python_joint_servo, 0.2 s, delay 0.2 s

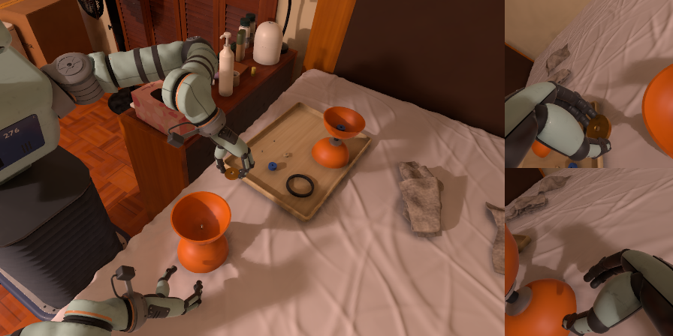R joints 79 42 -52 88 -113 48 -118, 634 41 52, -28 85 -46, 94 13 -33, 48, tips 13 9 105, 17 70 105, 3 70 105. L joints 100 76 -54 111 105 -116 114, 607 250 189, 0 0 -100, -94 -34 0, 27, tips 13 -18 105, 18 -59 105, 4 -58 106. Torso joints 80. Base. Camera 837 -127 687, -29 61 -74, 85 52 9
right.servo_j([1.379, 0.736, -0.908, 1.533, -1.967, 0.839, -2.054])
right.gripper.move(0.048)
right.move_thumb(0.013, 0.009, 0.105)
right.move_index(0.017, 0.070, 0.105)
right.move_middle(0.003, 0.070, 0.105)
left.servo_j([1.742, 1.333, -0.944, 1.940, 1.836, -2.028, 1.983])
left.gripper.move(0.027)
left.move_thumb(0.013, -0.018, 0.105)
left.move_index(0.018, -0.059, 0.105)
left.move_middle(0.004, -0.058, 0.106)
torso.move(0.080)
base.move(0.000, 0.000, 0.000)

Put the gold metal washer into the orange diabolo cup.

right.servo_j([1.379, 0.737, -0.908, 1.534, -1.968, 0.839, -2.053])
right.move_thumb(0.013, 0.010, 0.105)
right.move_index(0.017, 0.069, 0.105)
right.move_middle(0.003, 0.071, 0.105)
left.servo_j([1.886, 1.116, -1.082, 1.919, 1.881, -2.145, 2.243])
left.gripper.move(0.012)
left.move_thumb(0.014, -0.024, 0.104)
left.move_index(0.017, -0.055, 0.104)
left.move_middle(0.004, -0.055, 0.105)
